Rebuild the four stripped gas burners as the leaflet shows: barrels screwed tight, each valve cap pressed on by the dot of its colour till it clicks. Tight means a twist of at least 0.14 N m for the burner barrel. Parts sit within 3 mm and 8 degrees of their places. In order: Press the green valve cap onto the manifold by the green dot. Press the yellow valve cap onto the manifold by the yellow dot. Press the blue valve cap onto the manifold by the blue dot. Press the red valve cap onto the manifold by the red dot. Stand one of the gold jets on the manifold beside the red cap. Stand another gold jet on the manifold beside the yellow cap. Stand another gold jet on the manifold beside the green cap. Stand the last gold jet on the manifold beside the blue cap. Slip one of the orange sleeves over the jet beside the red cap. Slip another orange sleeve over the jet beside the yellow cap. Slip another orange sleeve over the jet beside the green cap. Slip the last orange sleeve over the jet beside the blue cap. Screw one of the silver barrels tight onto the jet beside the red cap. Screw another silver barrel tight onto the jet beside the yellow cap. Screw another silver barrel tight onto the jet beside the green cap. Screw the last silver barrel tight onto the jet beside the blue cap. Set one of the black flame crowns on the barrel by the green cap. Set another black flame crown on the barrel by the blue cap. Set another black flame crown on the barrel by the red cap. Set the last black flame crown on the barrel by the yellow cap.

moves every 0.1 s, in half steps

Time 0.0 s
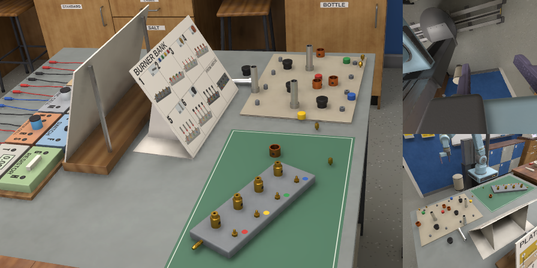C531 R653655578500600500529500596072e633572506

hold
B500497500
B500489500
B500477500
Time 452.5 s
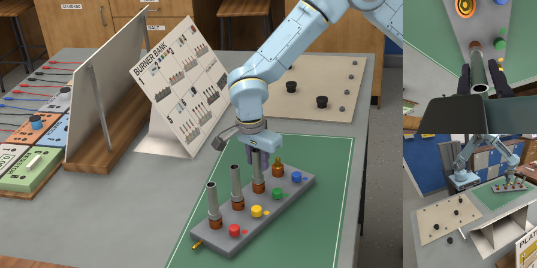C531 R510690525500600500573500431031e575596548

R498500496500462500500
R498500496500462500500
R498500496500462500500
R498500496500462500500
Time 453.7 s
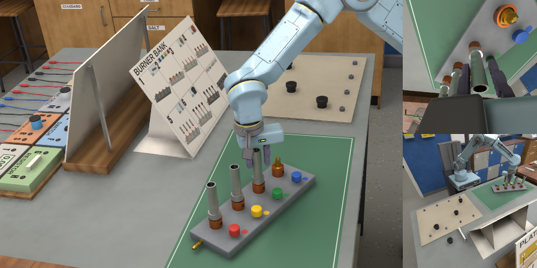C531 R509690522500600500599500516031e572599553

R501500496499462502500
R501500496500462500500
R502500494500462500500
R502498494500462500500
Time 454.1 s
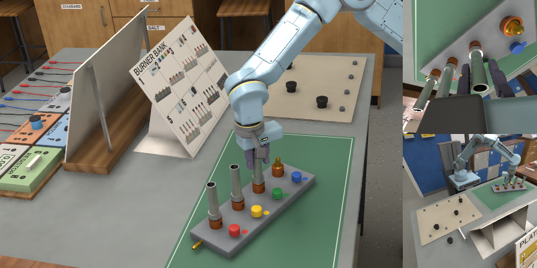C531 R509690521500600500590500544031e572600555

R502498497500462500500
R501500496500462500500
R502500497500462500500
R502500497500462500500
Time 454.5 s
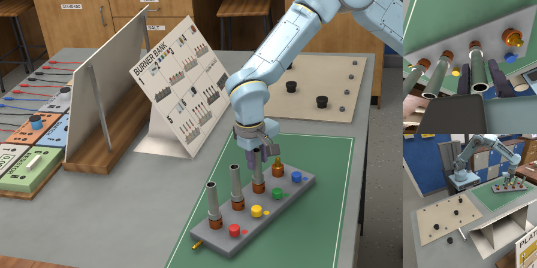C531 R509690520500600500576500565031e571600557

R502502497500462500500
R503502495500462500500e496506512
R505500496500462500500e498506513
R504500498500462500500e497504510
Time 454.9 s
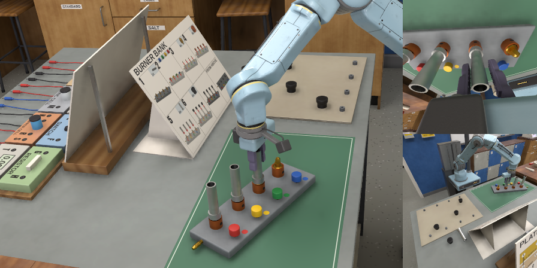C531 R510690519500600500551500586031e571601559

R504500498500462500500
R504500498500462500500
R503500500500464500500
R504500498500464500500
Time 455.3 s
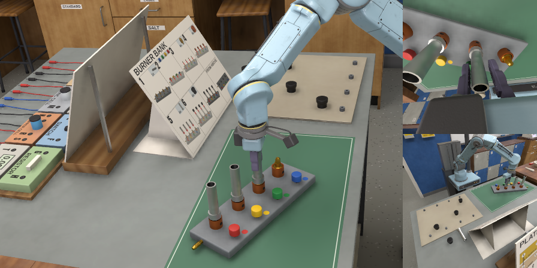C531 R511690519500600500527500596031e570602561

R504500498500462500500
R504500498500462500500
R506500499500462500500
R506500499500462500500
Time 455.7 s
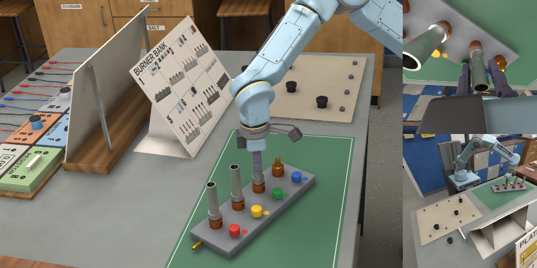C531 R512690519500600500495500600031e570602562

R504500501500462500500
R504502501500460500500e497506515
R504500501500462500500e498506516
R503500502500462500500
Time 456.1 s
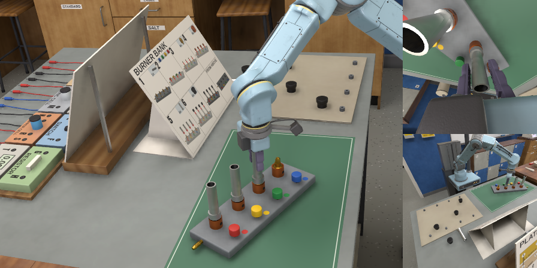C531 R513690519500600500466500594031e570603565

R504500501500462500500
R504500501500462500500
R505500503500462500500
R505500503500462500500
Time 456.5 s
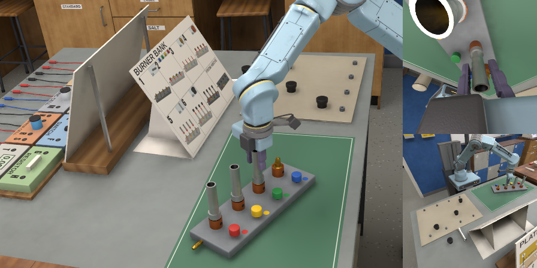C531 R514690519500600500443500582031e570604567

R505500503500462500500
R503500502500462500500
R502500504500462500500
R502500504500464500500e498508516
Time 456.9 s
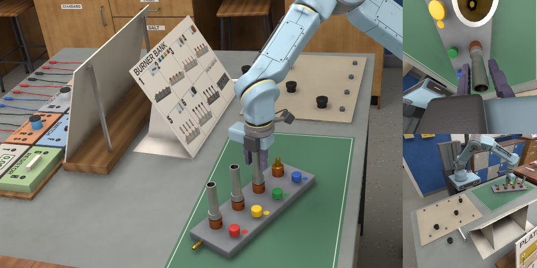C531 R515690520500600500421500562031e570604569

R502500504500464500500
R502500504500462500500
R502500504500462500500
R504500505500462500500
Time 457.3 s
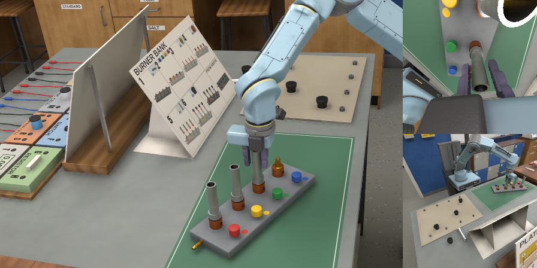C531 R515690521500600500406500534031e569605571

R504502505500462500500
R502500504500462500500
R499500504500462500500
R499500504500462500500
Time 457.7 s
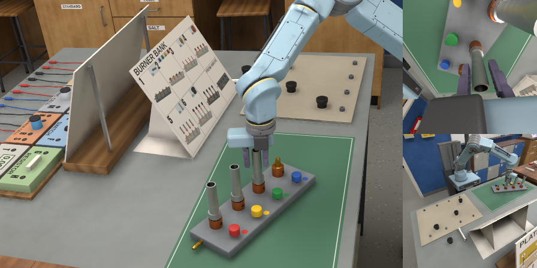C531 R515690522500600500400500505031e569606573

R500500503500462500500
R499500504500462500500e497508515
R499500504500464500500
R501500506498464499500
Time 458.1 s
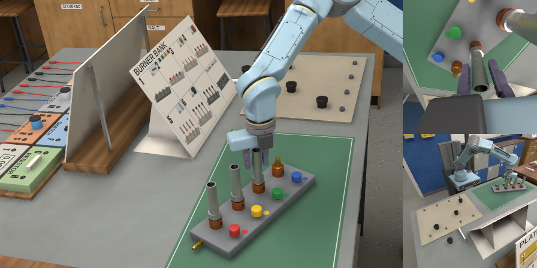C531 R515690523500600500403500476031e569607575

R499500504500462500500
R498500506500462500500
R498500503500462500500
R498500503500462500500
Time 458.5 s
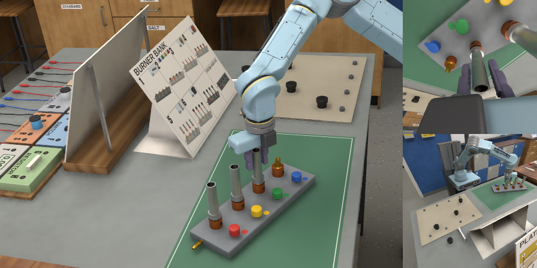C531 R515690524500600500414500449031e569608577

R496500502500462500500
R496500502500462500500
R494500501500464500500e495512511
R494500501500466500500
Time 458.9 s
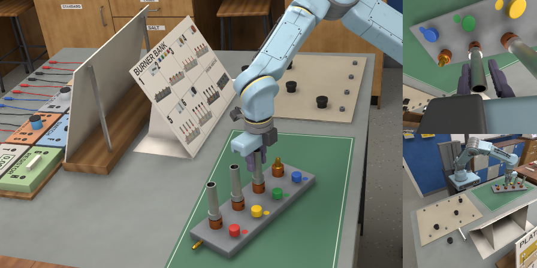C531 R514690524500600500432500427031e568610578

R497500500500478500500
R500500500
R500500500
R500500500500500500481
R500500500
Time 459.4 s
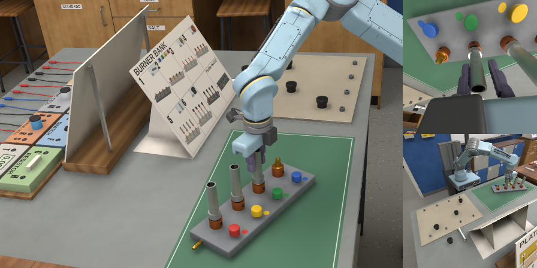C531 R514690524500600500437500422031e567611579

hold
hold
hold
hold
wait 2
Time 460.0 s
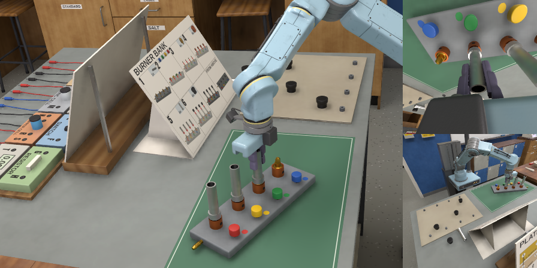C531 R514690524500600500437500422021e567611579

R501500498500516500500
R502500497500534500500
R502500497500540500500
R502500497500538500500
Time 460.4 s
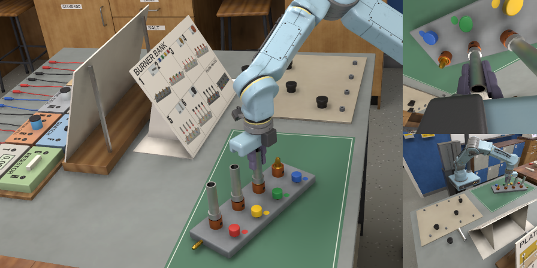C531 R514690524500600500423500436021e568610578

R501500498500538500500
R501500498500538500500
R501500498500538500500
R501500498500538500500e500500497
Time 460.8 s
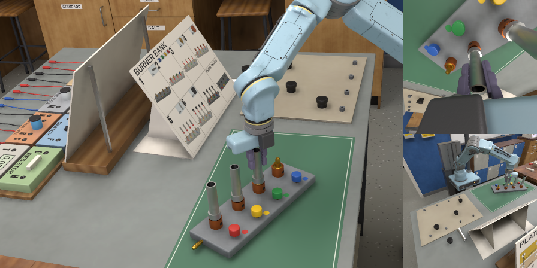C531 R514690523500600500408500461021e568608576

R500500497500540500500
R500500497500538500500
R501500498500538500500
R501500498500538500500
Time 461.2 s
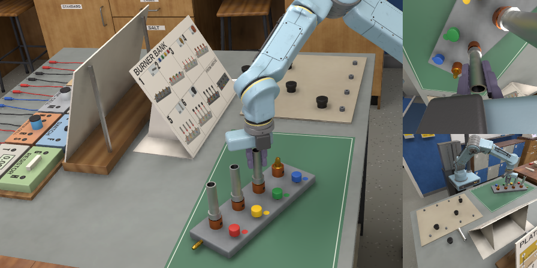C531 R515690522500600500401500486021e568608574

R500500497500538500500
R500500497500538500500
R500500497500538500500
R500500497500540500500
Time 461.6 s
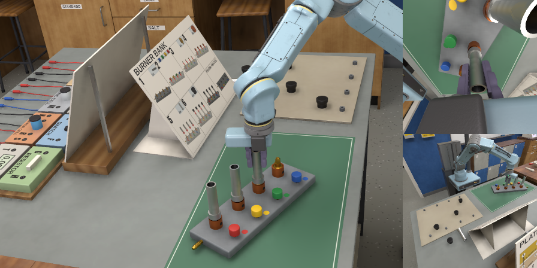C531 R514690521500600500402500518021e569606572

R500500497500540500500e500498497
R501500498500538500500
R500500497500538500500
R500500497500538500500
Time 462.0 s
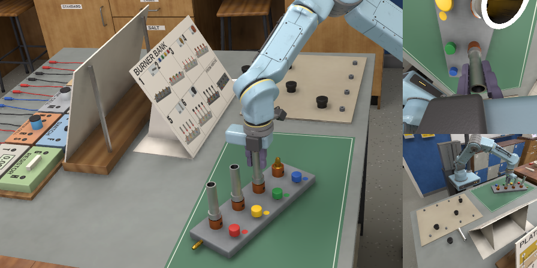C531 R514690521500600500410500543021e569606571

R500500497500538500500
R500500497500538500500
R500500497500538500500
R500500497500540500500
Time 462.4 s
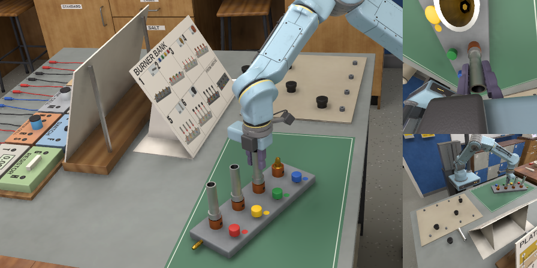C531 R513690520500600500428500570021e569604568

R500500497500538500500
R498500499500538500500
R498500499500538500500e501500496
R498500499500538500500
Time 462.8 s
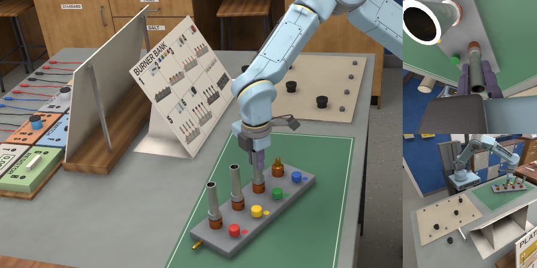C531 R513690520500600500449500586021e569604567

R498500499500538500500
R500500500500538500500
R497500500500538500500
R497500500500538500500
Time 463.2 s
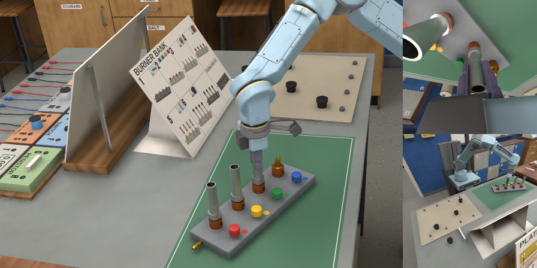C531 R512690520500600500479500598021e570603564

R497500500500538500500
R497500500500540500500
R497500500500540500500
R497500500500538500500e501498496
